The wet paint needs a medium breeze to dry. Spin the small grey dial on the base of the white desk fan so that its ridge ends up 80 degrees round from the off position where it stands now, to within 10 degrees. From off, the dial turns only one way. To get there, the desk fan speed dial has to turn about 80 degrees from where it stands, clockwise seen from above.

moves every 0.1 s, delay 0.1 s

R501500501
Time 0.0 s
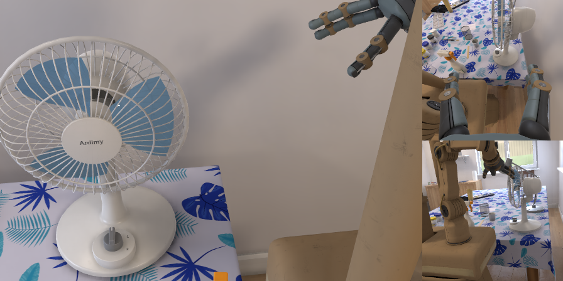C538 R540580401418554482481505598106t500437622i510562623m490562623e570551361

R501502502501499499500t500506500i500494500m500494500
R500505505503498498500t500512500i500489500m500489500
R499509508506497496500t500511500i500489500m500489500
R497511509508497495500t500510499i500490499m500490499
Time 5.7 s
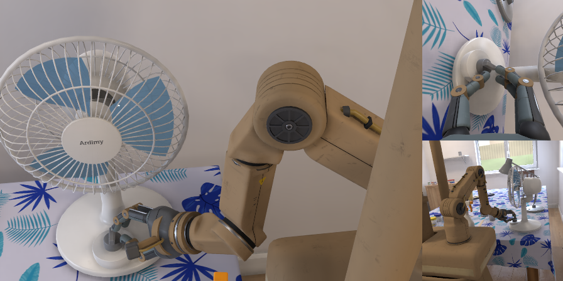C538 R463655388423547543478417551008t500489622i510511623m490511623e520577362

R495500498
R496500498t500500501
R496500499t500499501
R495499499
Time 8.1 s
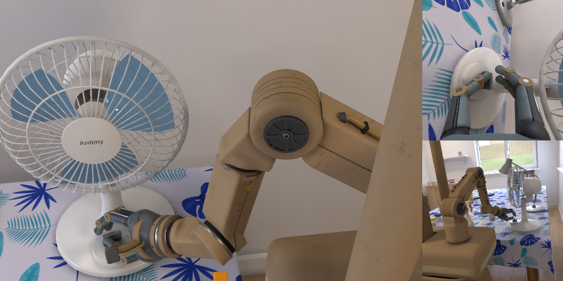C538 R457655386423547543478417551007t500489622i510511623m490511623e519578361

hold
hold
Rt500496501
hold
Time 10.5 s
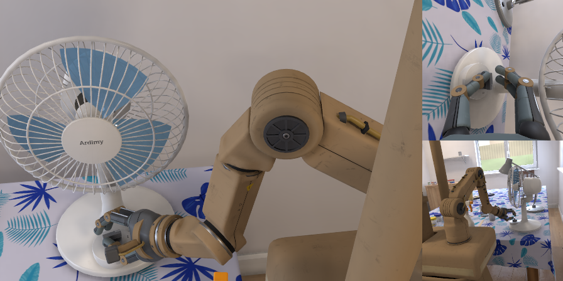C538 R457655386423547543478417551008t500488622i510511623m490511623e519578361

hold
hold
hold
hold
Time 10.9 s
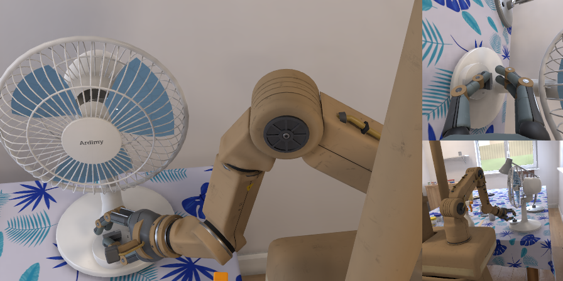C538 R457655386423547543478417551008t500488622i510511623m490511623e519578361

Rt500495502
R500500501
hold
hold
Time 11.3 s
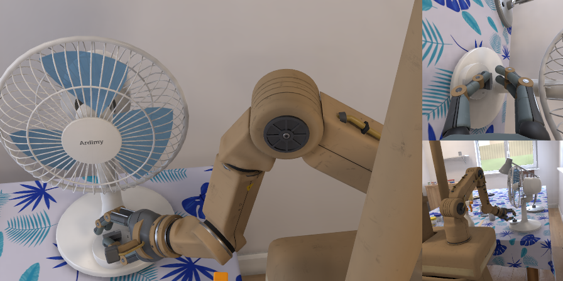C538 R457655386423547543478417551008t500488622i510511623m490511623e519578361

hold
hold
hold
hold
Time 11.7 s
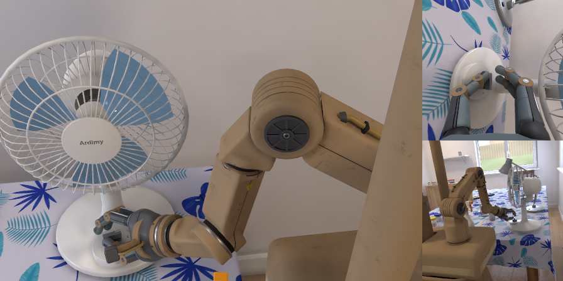C538 R457655386423547543478417551008t500488622i510511623m490511623e519578361

hold
Rt500496502
hold
hold
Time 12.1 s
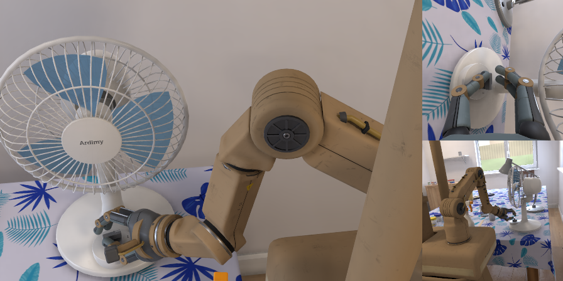C538 R457655386423547543478417551008t500488622i510511623m490511623e519578361

Rt500496501
hold
hold
hold
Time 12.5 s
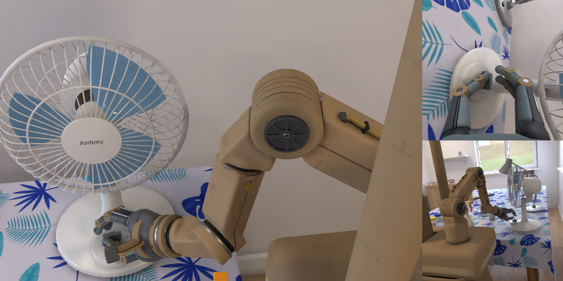C538 R457655386423547543478417551008t500488623i510511623m490511623e519578361

Rt500496501
hold
hold
hold
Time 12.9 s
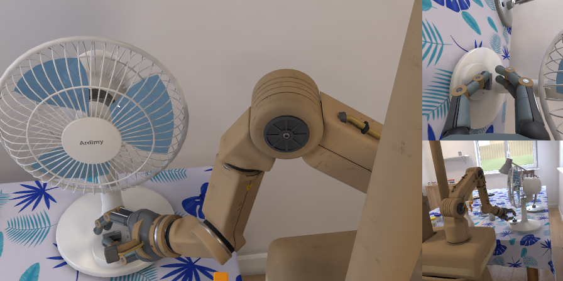C538 R457655386423547543478417551008t500488622i510511623m490511623e519578361

hold
hold
hold
hold
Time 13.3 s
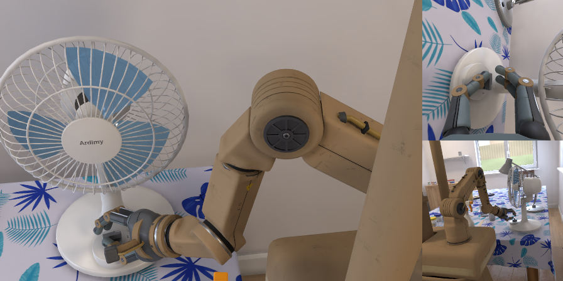C538 R457655386423547543478417551008t500488622i510511623m490511623e519578361

hold
hold
hold
hold
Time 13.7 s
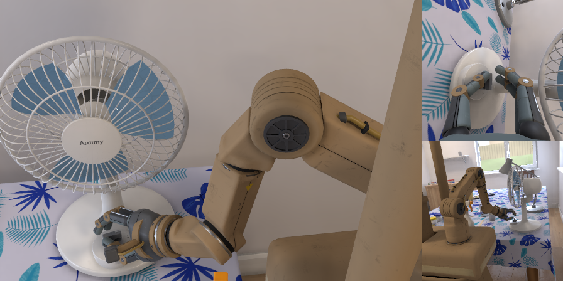C538 R457655386423547543478417551008t500488622i510511623m490511623e519578361

hold
hold
hold
hold
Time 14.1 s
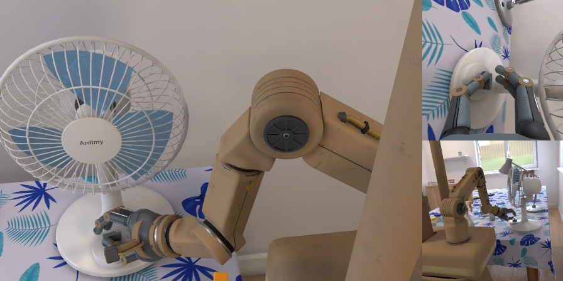C538 R457655386423547543478417551008t500488622i510511623m490511623e519578361

Rt500496501
Rt500496500
hold
hold
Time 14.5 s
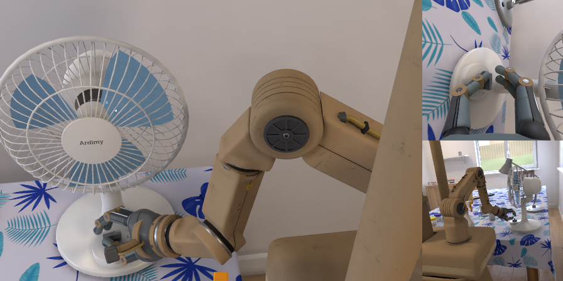C538 R457655386423547543478417551008t500488622i510511623m490511623e519578361

hold
hold
Rt500497502
hold
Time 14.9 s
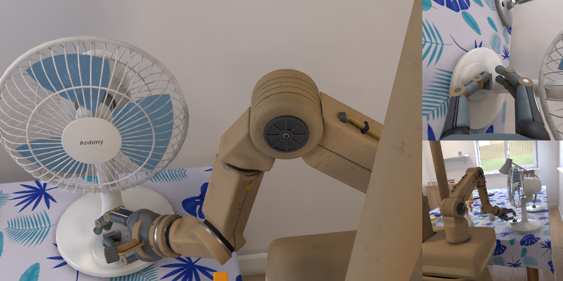C538 R457655386423547543478417551008t500488621i510511623m490511623e519578361

hold
hold
hold
hold
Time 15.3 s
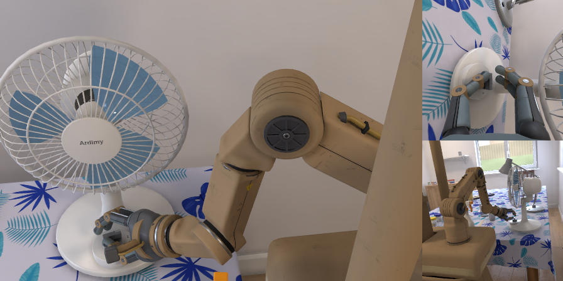C538 R457655386423547543478417551008t500488622i510511623m490511623e519578361

hold
hold
hold
hold
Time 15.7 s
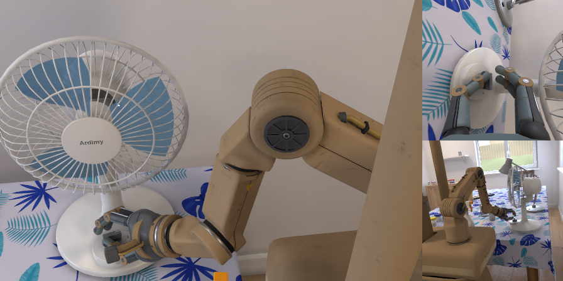C538 R457655386423547543478417551008t500488622i510511623m490511623e519578361

hold
hold
hold
hold
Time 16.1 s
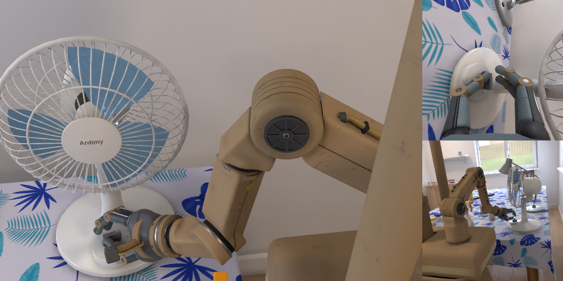C538 R457655386423547543478417551008t500488622i510511623m490511623e519578361

hold
hold
hold
hold
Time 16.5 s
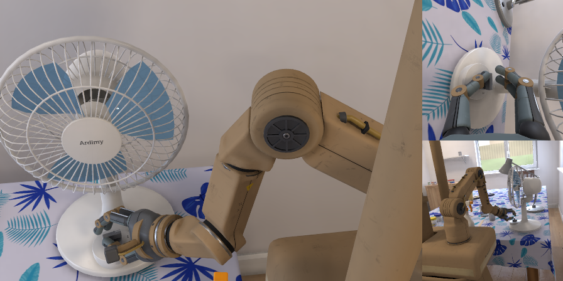C538 R457655386423547543478417551008t500488622i510511623m490511623e519578361

R502498496t500491501i500505500m500505500
R505496490500500499500t500484501i500511500m500511500
R511494488499498497500t500482500i500516500m500516500
R517495488497495494500t500484499i500518500m500518500
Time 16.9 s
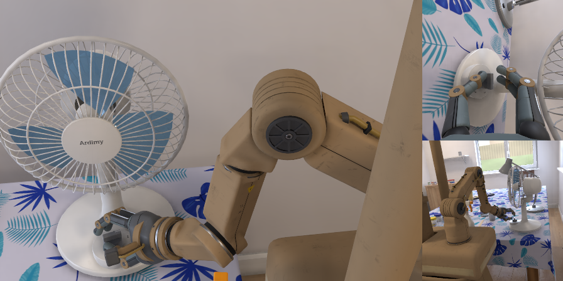C538 R458654384423547543478417551019t500481623i510515623m490515623e520577359

R526494488496493490500t500485499i500519500m500519500
R534494487495491487500t500485499i500519499m500519499
R539494486494490486500t500483500i500520500m500520500
R540494488494490486500t500485500i500520500m500520500
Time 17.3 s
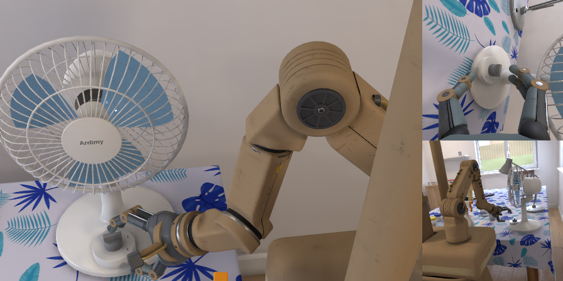C538 R471652377428562530459426553065t500459622i510539623m490539623e531565359

R534495491495491488500t500481500i500519500m500519500
R525497494496494491500t500485500i500511500m500511500
R513499497498497495500i500508499m500508499
Rt500496499
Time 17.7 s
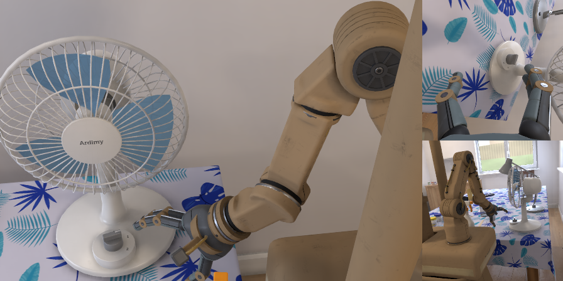C538 R484650372435574518443436552106t500438623i510559624m490559624e540558360

R501500501
hold
Ri500501500m500501500
hold
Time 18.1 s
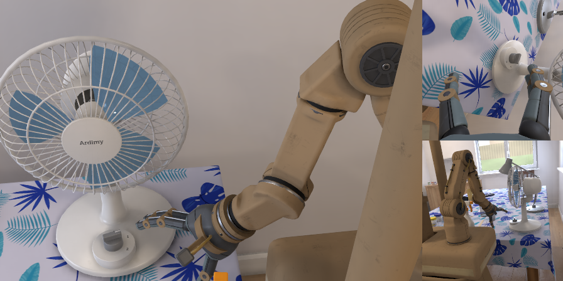C538 R484650372436574518442437551106t500436622i510562623m490562623e540558360

hold
hold
hold
hold
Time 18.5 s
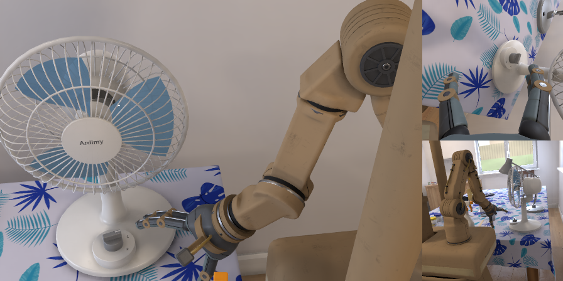C538 R484650372436574518442437551106t500436622i510563623m490563623e540558360

hold
hold
hold
hold
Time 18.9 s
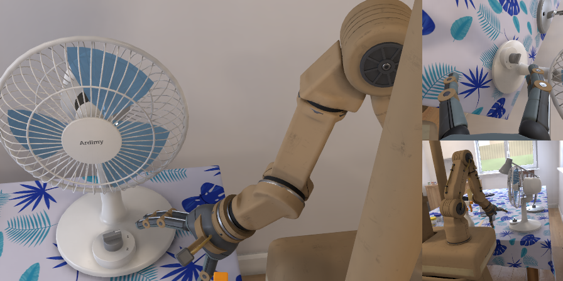C538 R484650372436574518442437551106t500436622i510563623m490563623e540558360

hold
hold
hold
hold
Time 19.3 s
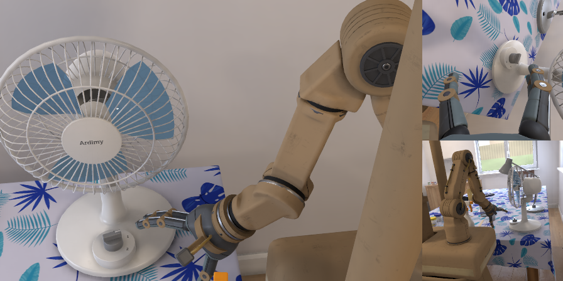C538 R484650372436574518442437551106t500436622i510563623m490563623e540558360

hold
hold
hold
hold
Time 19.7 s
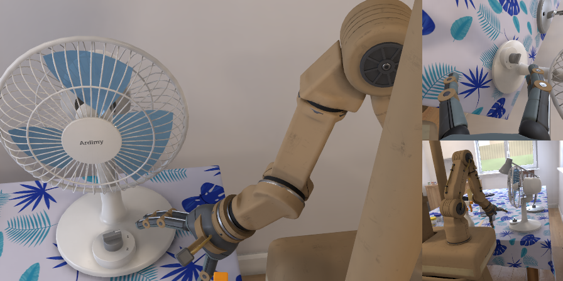C538 R484650372436574518442437551106t500436622i510563623m490563623e540558360

hold
hold
hold
hold
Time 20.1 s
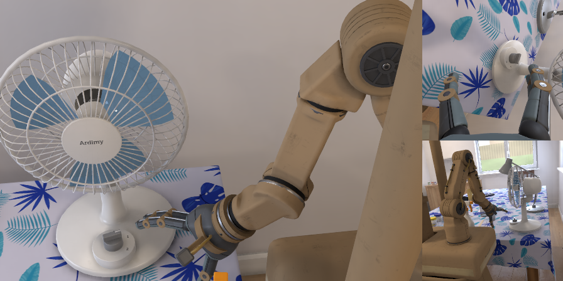C538 R484650372436574518442437551106t500436622i510563623m490563623e540558360

hold
hold
hold
hold
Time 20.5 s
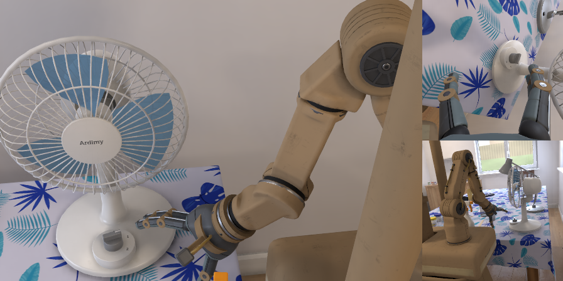C538 R484650372436574518442437551106t500436622i510563623m490563623e540558360

hold
hold
hold
hold
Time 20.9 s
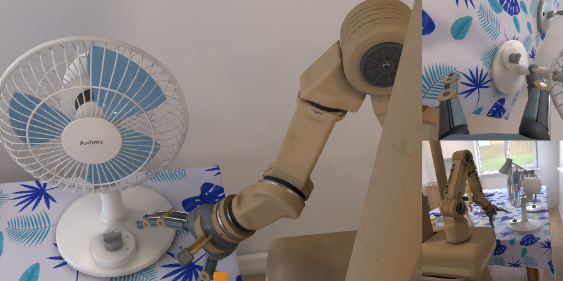C538 R484650372436574518442437551106t500436622i510563623m490563623e540558360

hold
hold
hold
hold
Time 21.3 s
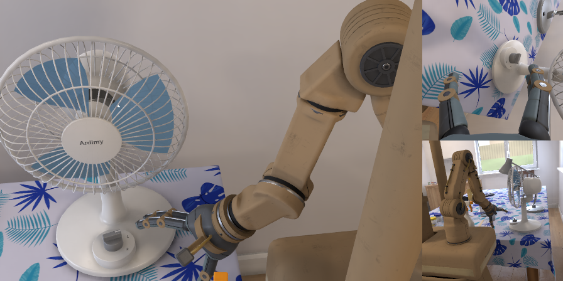C538 R484650372436574518442437551106t500436622i510563623m490563623e540558360

hold
hold
hold
hold
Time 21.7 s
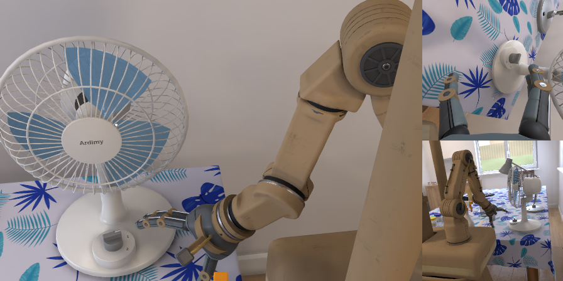C538 R484650372436574518442437551106t500436622i510563623m490563623e540558360

hold
hold
hold
hold
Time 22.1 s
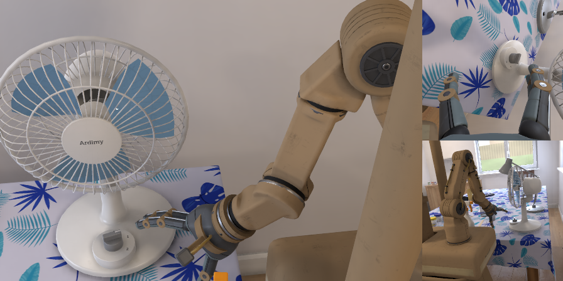C538 R484650372436574518442437551106t500436622i510563623m490563623e540558360

hold
hold
hold
hold
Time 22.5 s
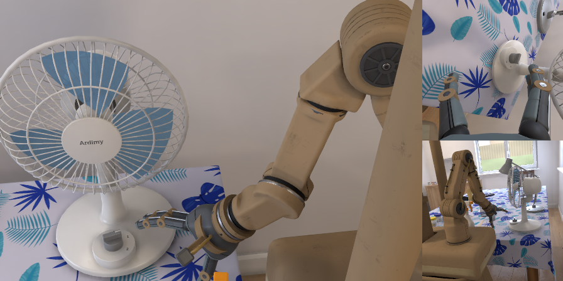C538 R484650372436574518442437551106t500436622i510563623m490563623e540558360

hold
hold
hold
hold
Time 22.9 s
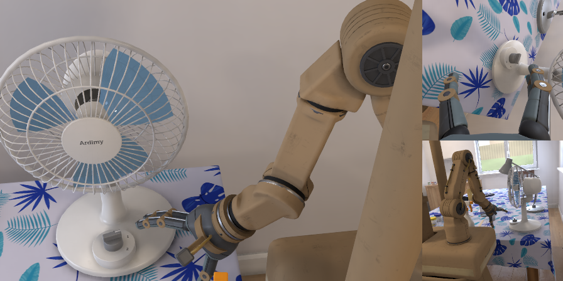C538 R484650372436574518442437551106t500436622i510563623m490563623e540558360

hold
hold
hold
hold
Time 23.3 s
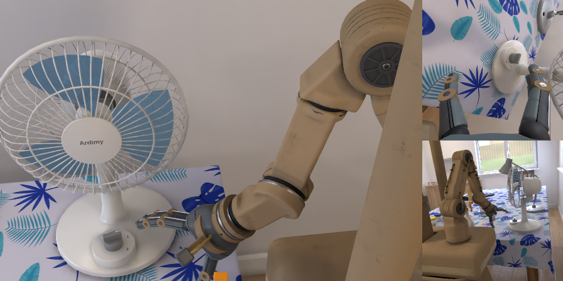C538 R484650372436574518442437551106t500436622i510563623m490563623e540558360

hold
hold
hold
hold
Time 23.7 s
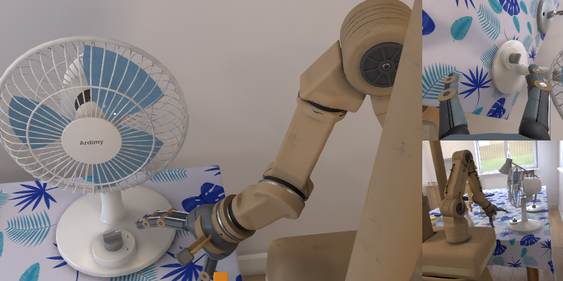C538 R484650372436574518442437551106t500436622i510563623m490563623e540558360

hold
hold
hold
hold
